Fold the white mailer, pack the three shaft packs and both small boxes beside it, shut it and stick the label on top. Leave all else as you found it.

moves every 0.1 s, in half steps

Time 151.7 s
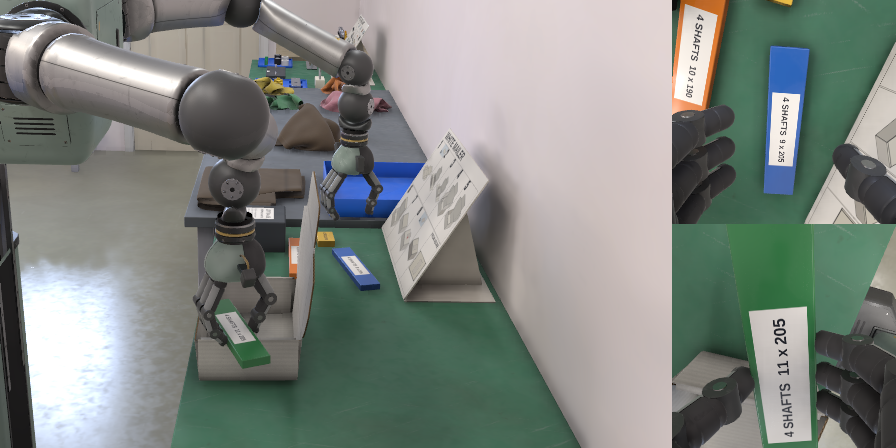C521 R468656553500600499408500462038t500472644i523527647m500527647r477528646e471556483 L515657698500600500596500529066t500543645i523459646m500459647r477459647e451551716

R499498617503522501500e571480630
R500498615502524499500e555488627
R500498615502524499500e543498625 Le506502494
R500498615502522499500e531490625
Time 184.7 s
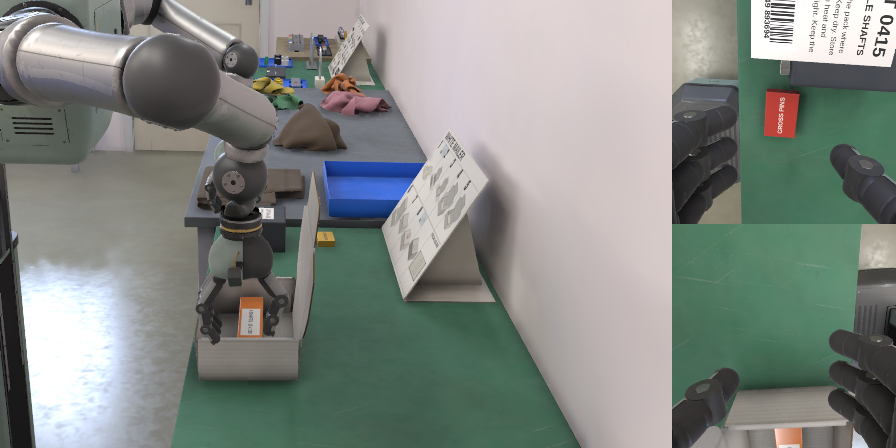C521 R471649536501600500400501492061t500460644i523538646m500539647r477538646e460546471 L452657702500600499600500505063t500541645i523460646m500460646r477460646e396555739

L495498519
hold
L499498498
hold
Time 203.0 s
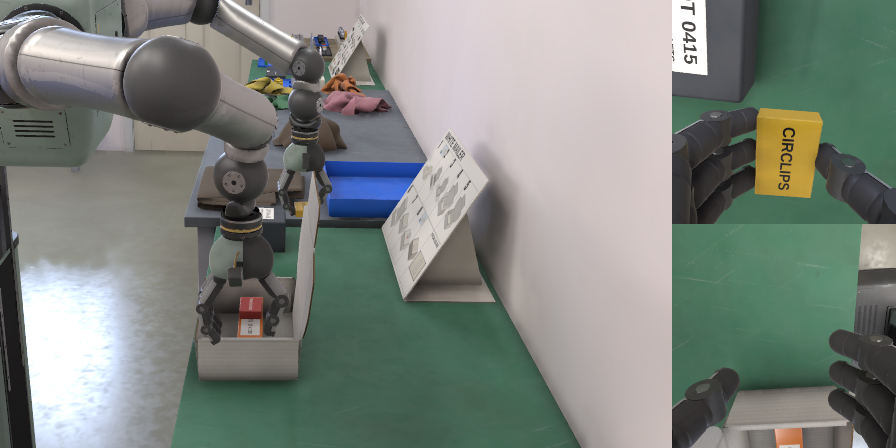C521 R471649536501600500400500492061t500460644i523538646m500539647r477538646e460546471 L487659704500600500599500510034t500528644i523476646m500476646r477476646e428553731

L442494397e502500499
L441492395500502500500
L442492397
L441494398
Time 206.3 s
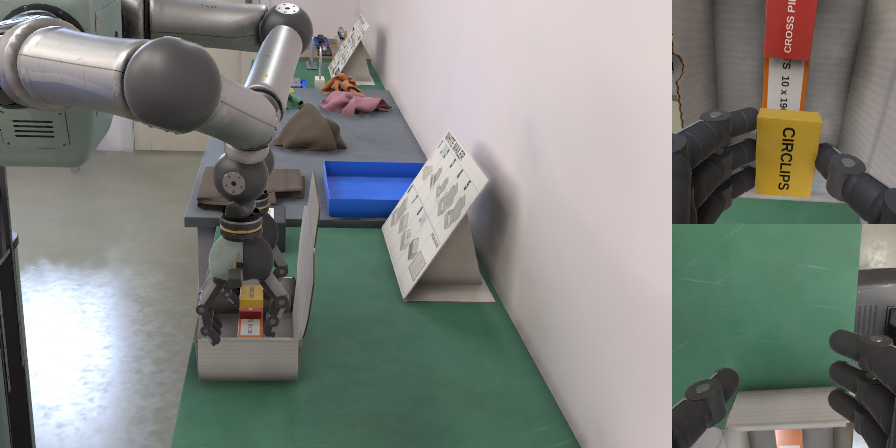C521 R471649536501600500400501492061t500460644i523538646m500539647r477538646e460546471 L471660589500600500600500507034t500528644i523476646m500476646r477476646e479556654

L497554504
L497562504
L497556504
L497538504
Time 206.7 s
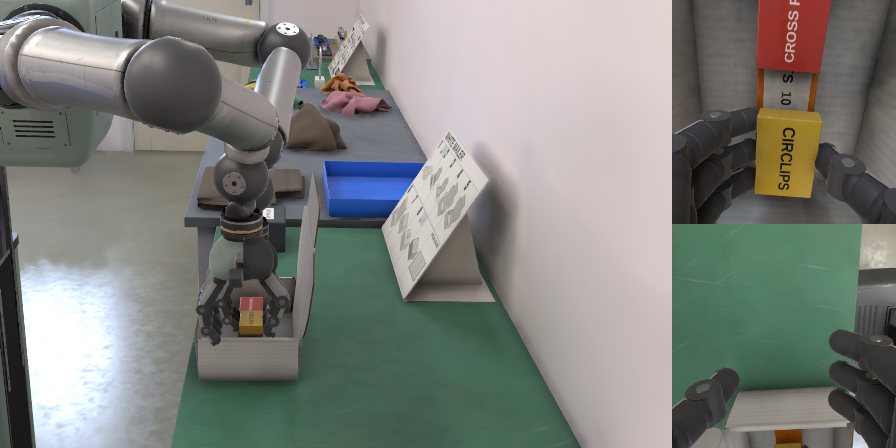C521 R472649536500600500400500492061t500460644i523538646m500539647r477538646e460546471 L471672589500600500600500507034t500528644i523476646m500476646r477476646e478565653

L497522502
L498512501
L498506501
hold
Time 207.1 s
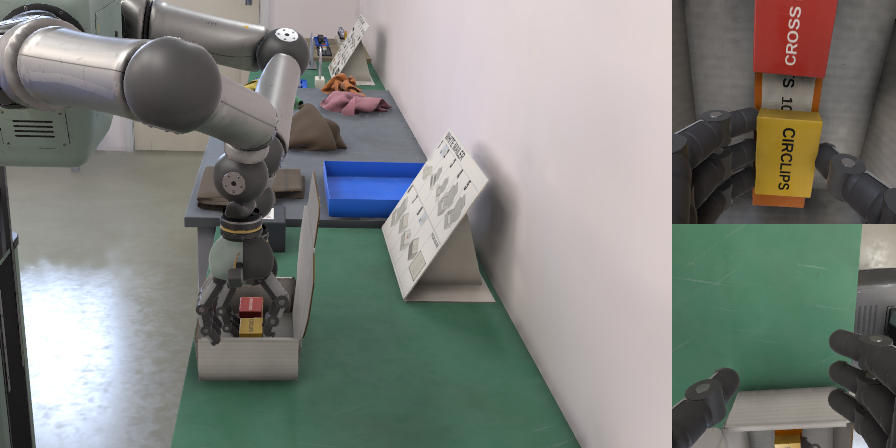C521 R472649536501600500400501492061t500460644i523538646m500539647r477538646e460546471 L470675589500600500600500507034t500528644i523476646m500476646r477476646e478567653

hold
Lt500487496i500507498m500508498r500507498
Lt500499500i500501500m500501500r500501500
Lt500501500i500499500m500499500r500499500
hold
Lt500500499i500499500m500499500r500499500
Li500499500m500499500r500499500
Lt500504500i500494500m500494500r500494500
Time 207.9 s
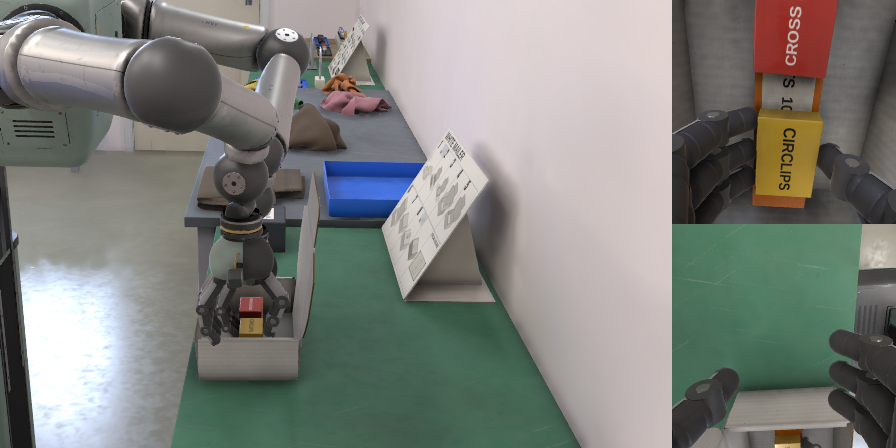C521 R472649536500600500400500492061t500460644i523538646m500539647r477538646e460546471 L470675589500600500600500507038t500531644i523474647m500474647r477474646e478567653

Lt500509501i500490500m500490500r500490500
Lt500510501
Lt500506501
Lt500501500
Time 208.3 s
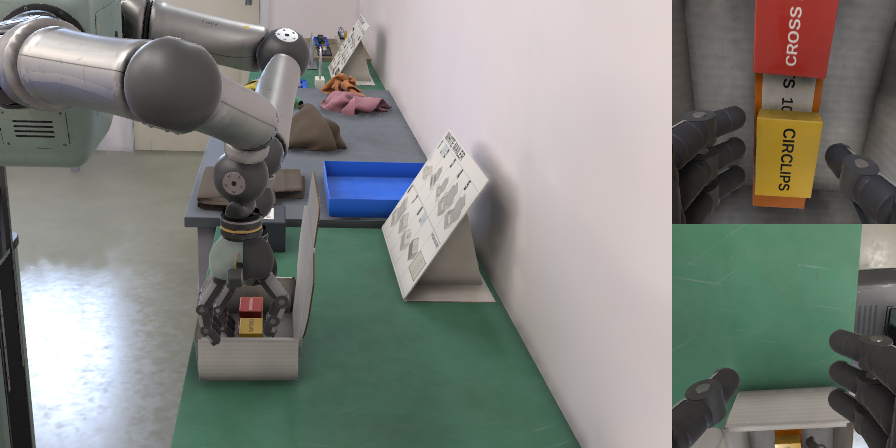C521 R472649536500600500400500492061t500460644i523538646m500539647r477538646e460546471 L470675589500600500600500507055t500538645i523465646m500465647r477465646e478567653

hold
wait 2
L499492503
L499480503
L497458504
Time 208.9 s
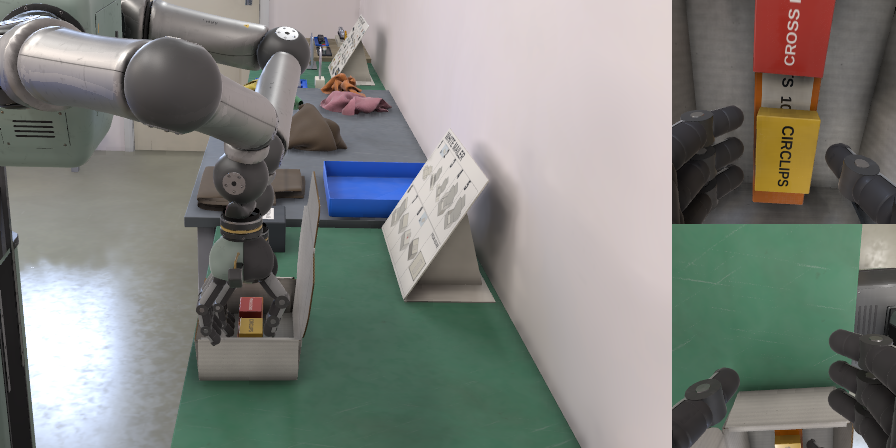C521 R472649536500600500400500492061t500460644i523538646m500539647r477538646e460546471 L471673589500600500600500507055t500538645i523465646m500465647r477465646e478566653

L497436504
L495428516
L493434541
L490450572e496458566
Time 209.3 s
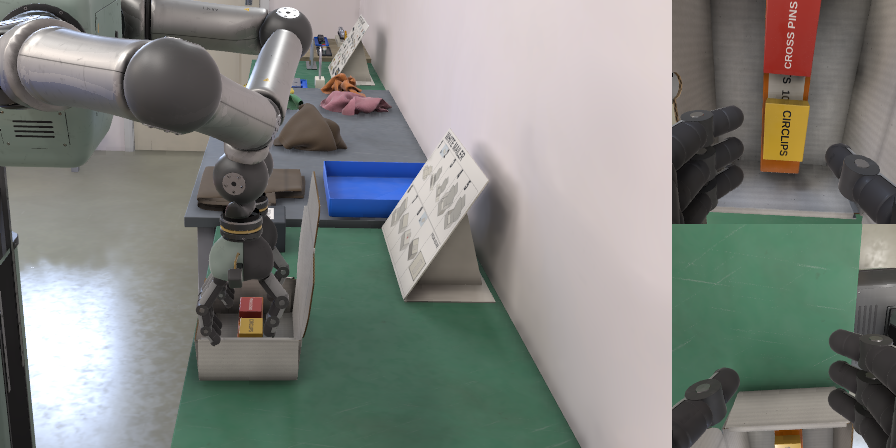C521 R472649536500600500400500492061t500460644i523538646m500539647r477538646e460546471 L470659593501600500600499507055t500538645i523465646m500465647r477465646e479557659

L487468599501500502500e486466593
L486482614e475478606
L485486621e463484615
L484486619e453484616
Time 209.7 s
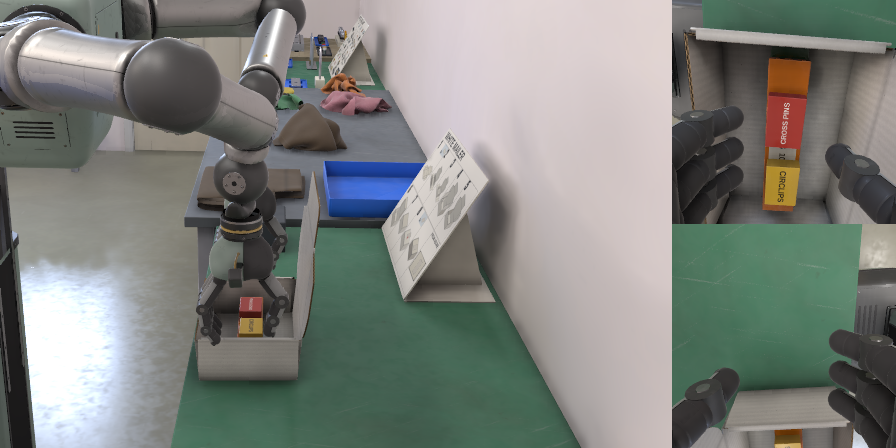C521 R472649536500600500400500492061t500460644i523538646m500539647r477538646e460546471 L468654616500600500600500507055t500538645i523465646m500465647r477465646e474551682

L484484619e441480616
L484484619
L484484619
L486486618
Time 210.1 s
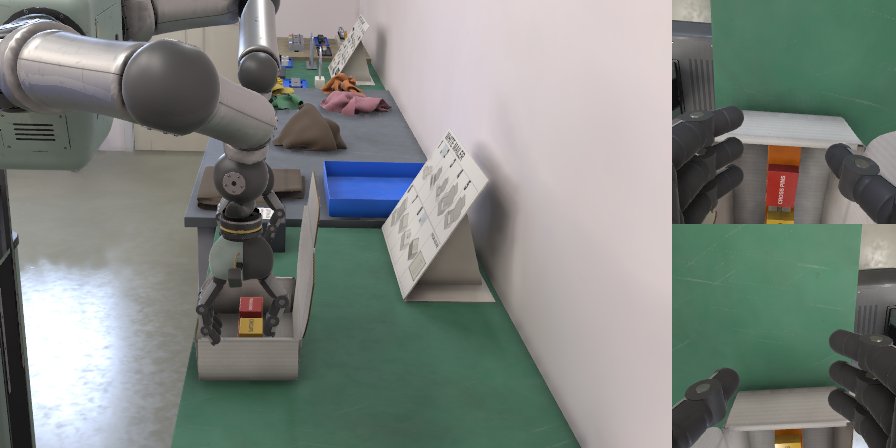C521 R472649536501600500400501492061t500460644i523538646m500539647r477538646e460546470 L465651643500600500600500507055t500538645i523465646m500465647r477465646e458548708

L485488612e402492591
L487488592e415494569
L493492561e443494541
L495496532e469498522
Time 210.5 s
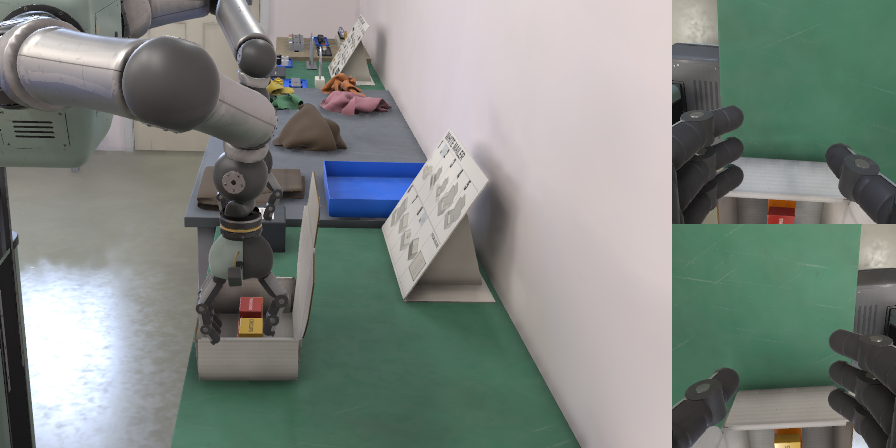C521 R471649536501600500400501492061t500460644i523538646m500539647r477538646e460546471 L463648663500600500600500507055t500538645i523465646m500465647r477465646e439546724

hold
L498498501
hold
hold
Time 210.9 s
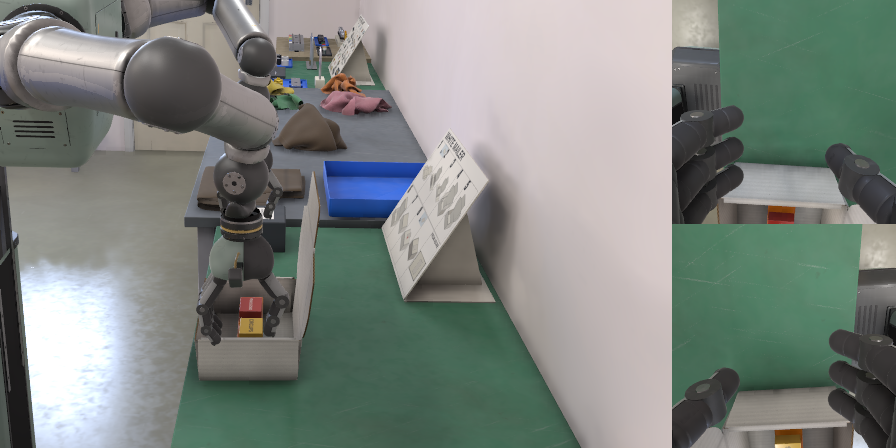C521 R472649536500600500400500492061t500460644i523538646m500539647r477538646e460546471 L463648664500600500600500507055t500538645i523465646m500465647r477465646e438546725

R497494499 L497494499
R497480499e500484500 L497480499e502482499
R498464501e503466501 L499464498e502468499
R498456501e504456503 L497456499e502458499
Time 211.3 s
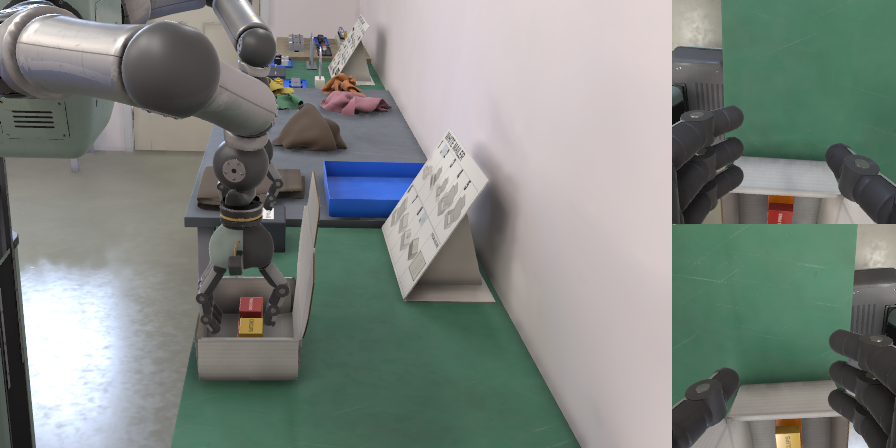C521 R472643536501600500400501492061t500460644i523538646m500539647r477538646e460542471 L463643664500600500600500507055t500538645i523465646m500465647r477465646e438543725

R497460499e504458503 L497460502e502458499
R497468499e501468502 L498468501e502466499
R498484501e502484499 L497484499e503484498
hold
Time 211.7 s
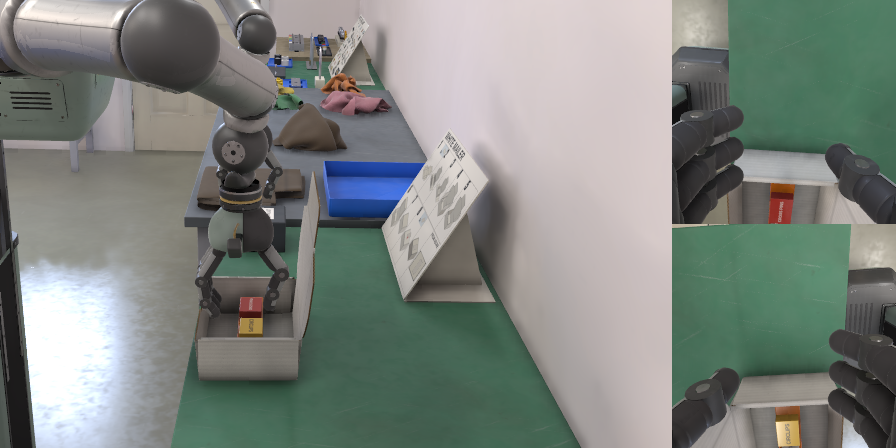C521 R471638536501600500400501492061t500460644i523538646m500539647r477538646e460536471 L463637664500600500600500507055t500538645i523465646m500465647r477465646e438536725

L500498500
hold
R497498499
hold
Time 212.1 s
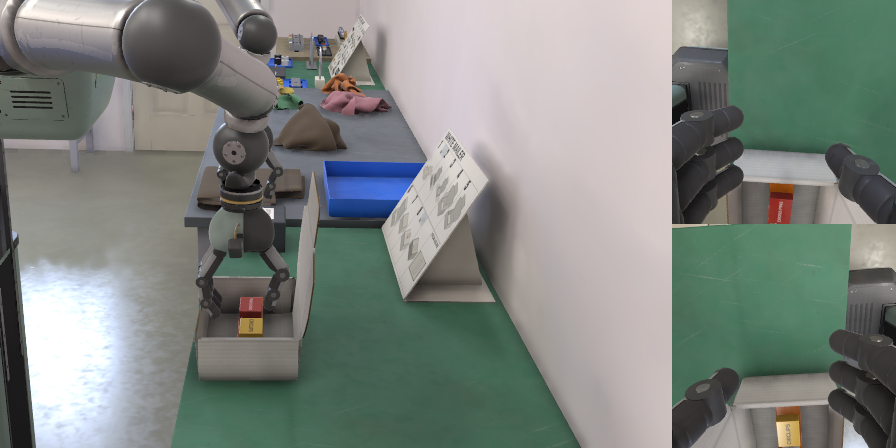C521 R472638536501600500400500492061t500460644i523538646m500539647r477538646e460536471 L463638664500600500600500507055t500538645i523465646m500465647r477465646e438536725

B493500500
B479501500
B464502499
B453502499
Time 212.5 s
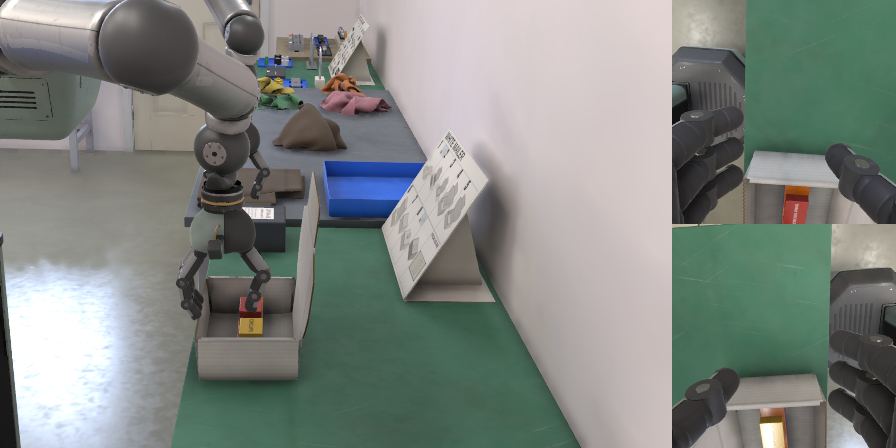C521 R462639536500600500400500492061t500460644i523538646m500539647r477538646e452536470 L453638664500600500600500507055t500538645i523465646m500465647r477465646e430536725

B445502499
R496496500500500500500 B442502499
L502500499 B445503499
R507502501 B453502500
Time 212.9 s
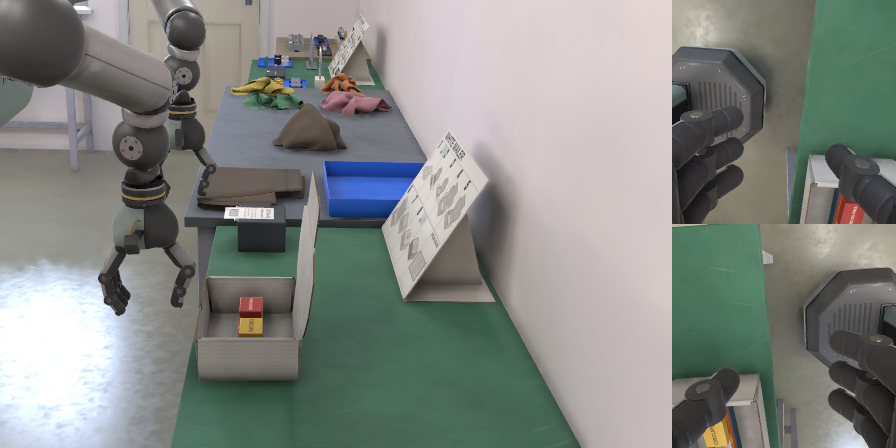C521 R435638535500600500400500493061t500460644i523538646m500539647r477538646e427535470 L427637663500600500600500506055t500538645i523465646m500465647r477465646e406536724

B465501500
B479501500
hold
hold
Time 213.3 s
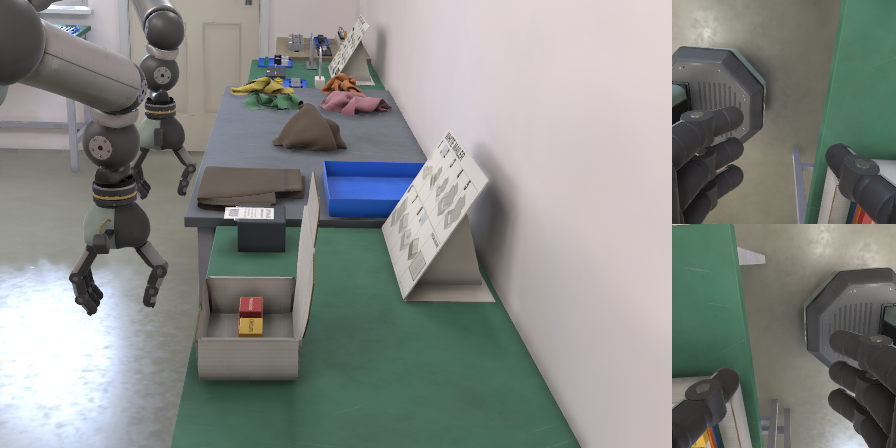C521 R428638535500600500400500492061t500460644i523538646m500539647r477538646e417536470 L420637663500600500600500506055t500538645i523465646m500465647r477465646e396536724

hold
hold
hold
hold
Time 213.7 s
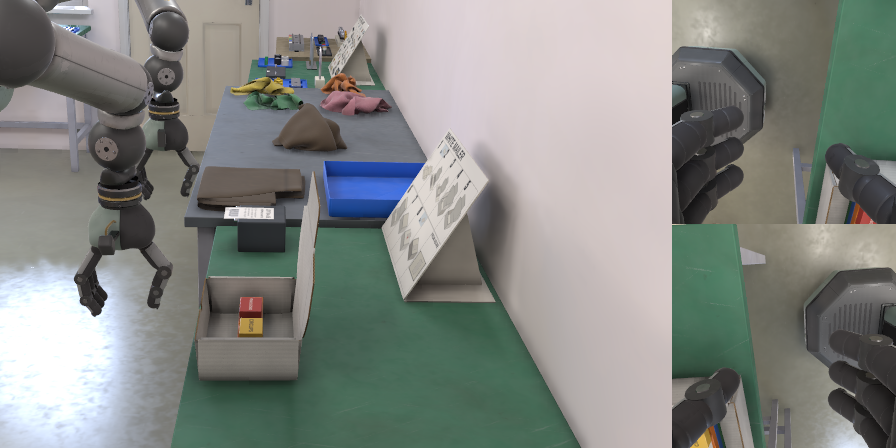C521 R429638535500600500400500492061t500460644i523538646m500539647r477538646e417535469 L421638663500600500600500506055t500538645i523465646m500465647r477465646e396536724

hold
hold
hold
R512496505503500501500t500503500i500497500m500497499r500497500 L514496497497500499500t500497500i500503500m500503500r500502500
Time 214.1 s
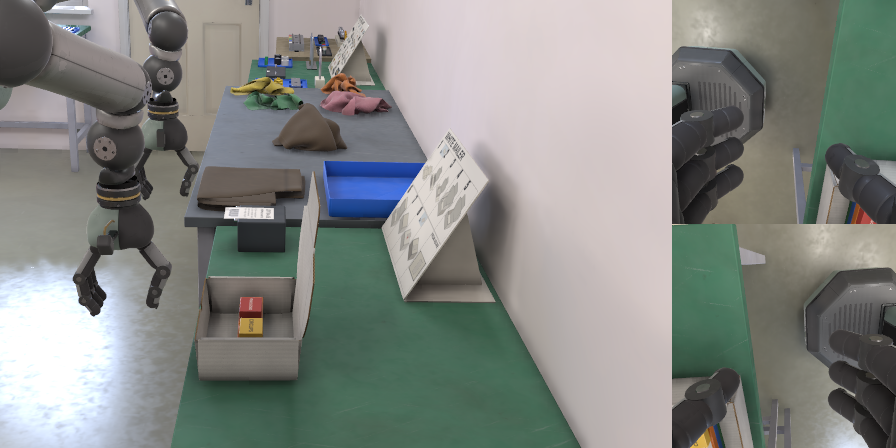C521 R429638535500600500400500492061t500460644i523538646m500539647r477538646e417535469 L421638663500600500600500506055t500538645i523465646m500465647r477465646e396536724

R528488509505500502500t500505500i500495500m500495499r500495500 L530490492496500500500i500501500m500501500r500501500
R555480517510500501500m500495500 L558482486489500501500t500489498i500505499m500505499r500505499
R579474527515502503500t500505500i500496500m500496500r500496500 L587474479485500502500t500498500i500502500m500502500r500502500
R596470531516502505500t500506499i500497500m500497500r500497500 L604472476482500501500t500495499i500503500m500503500r500503500
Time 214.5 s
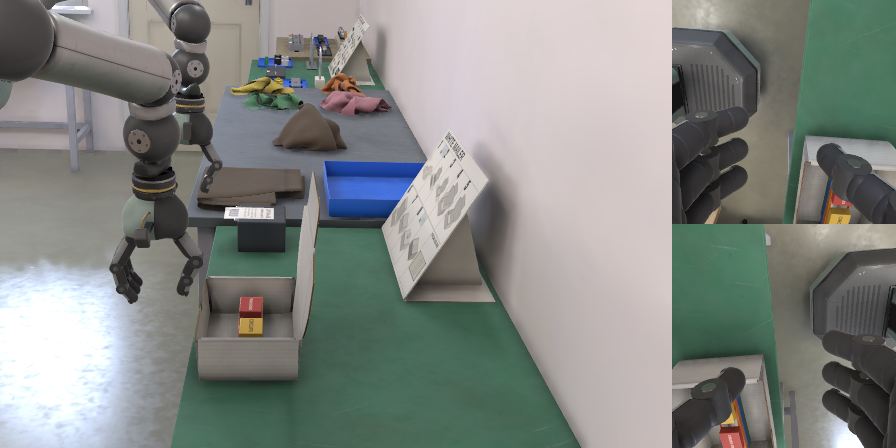C521 R443634540498600509400498493051t500465645i523534646m500533646r477533646e418534470 L436633659499600491600502506046t500532644i523468646m500468646r477468646e399535722

R602470535518500504500t500501500i500499500m500499500r500499500e525486527 L608470476482500501500t500502501i500500501m500500501r500500501e535486473
R605468535518500504500t500503500i500498500m500499500r500498500 L610470475482498501500e541486468
R602468535518502504500t500499501i500499500r500499500 L608468476482498501500e544490464
R599470534518502504500 L607470474482500501500e549496456
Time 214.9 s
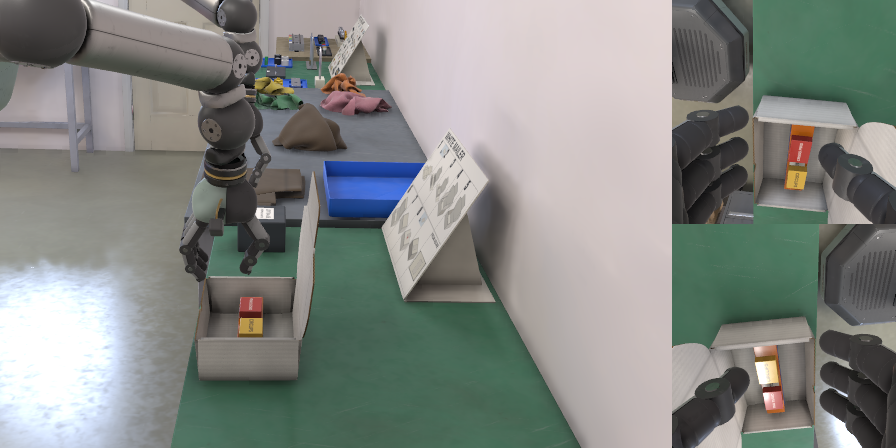C521 R466627547494597522400496494048t500467645i523532646m500532646r477532646e424532477 L460627653497597478600505507048t500533645i523468647m500468647r477468647e407532715

R598474532518502504500 L605474475484500500500e552500450
R592482529513500502500 L599484481487500501500e555502442
R585490525507500501500 L592492485490500499500
R576498521 L581498489
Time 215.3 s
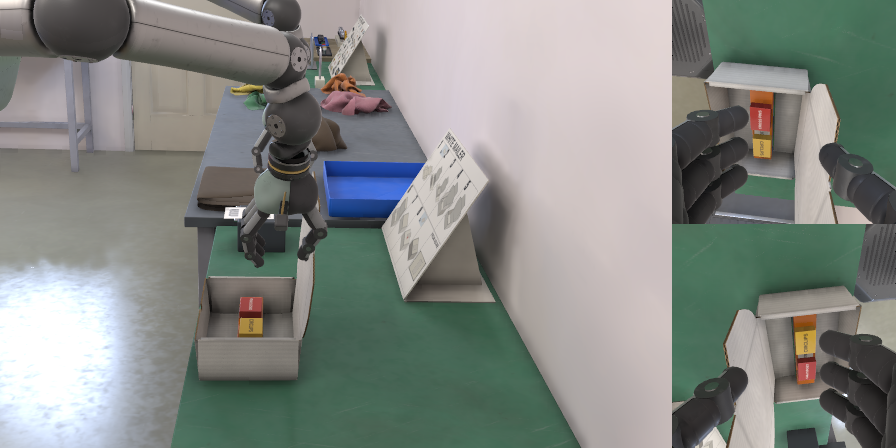C521 R487624554492595530400494493049t500466645i523532646m500532646r477532646e432532488 L482624648496595469600506506048t500533645i523468647m500468647r477468647e418532703

R566504520 L570502490
R546504513 L552504494
R526502506 L530502497
R510498501 L511498499
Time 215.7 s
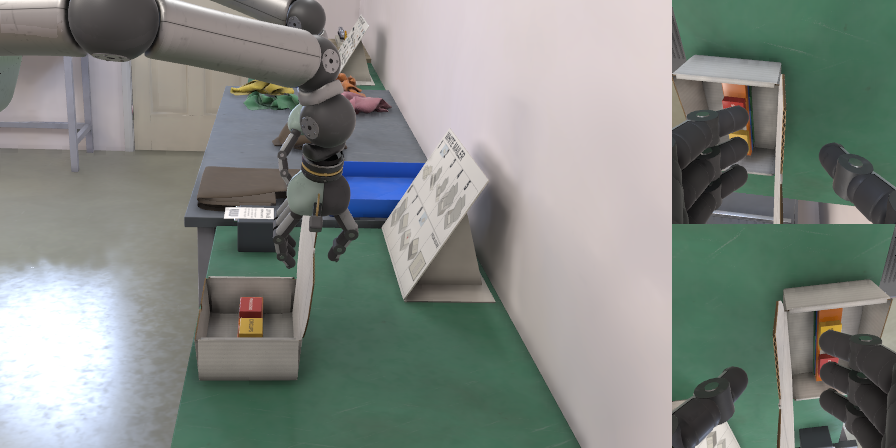C521 R497626556492595530400494493049t500466645i523532646m500532646r477532646e438533499 L493625647496595469600506506048t500533645i523468647m500468647r477468647e425533693

hold
R496498500502500499500 L496498500
hold
R498500501
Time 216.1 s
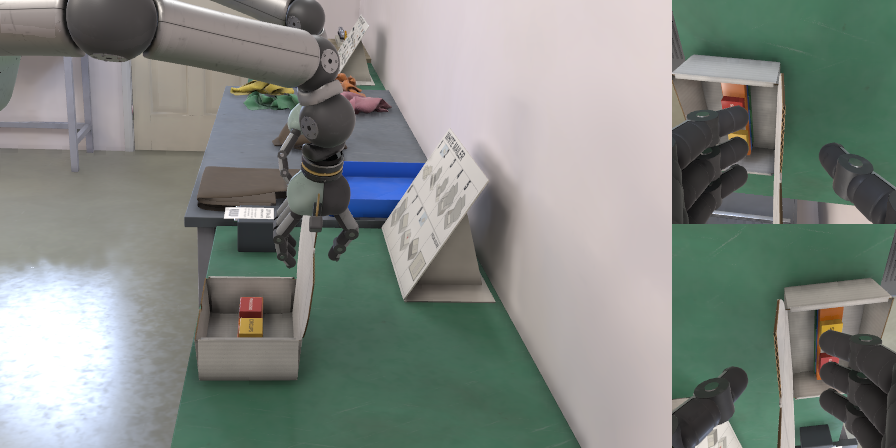C521 R496625556493595531400494493049t500466645i523532646m500532646r477532646e438533499 L492625647497595469600505506048t500533645i523468647m500468647r477468647e425533693

hold
L497500499
hold
hold
hold
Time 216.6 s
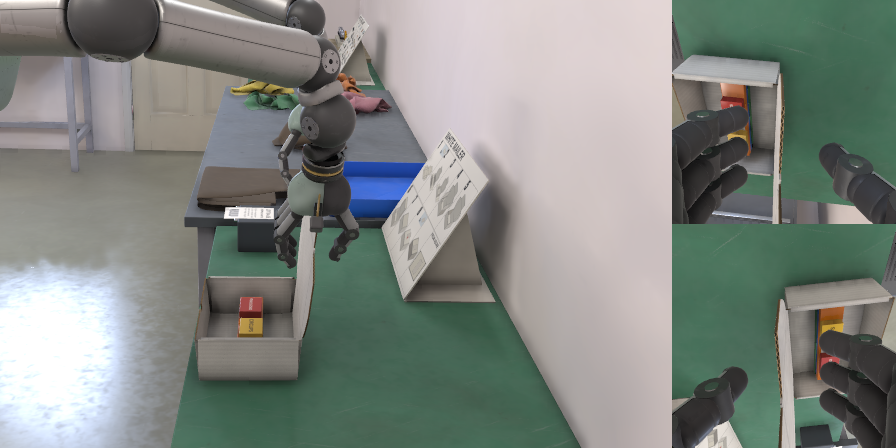C521 R497626556493595531400494493049t500466645i523532646m500532646r477532646e438533499 L492625647497595469600505506048t500533645i523468647m500468647r477468647e426534693

R497506502 L496506497
R496516505 L496516493
R494532510 L495532487
R496544514 L496544484
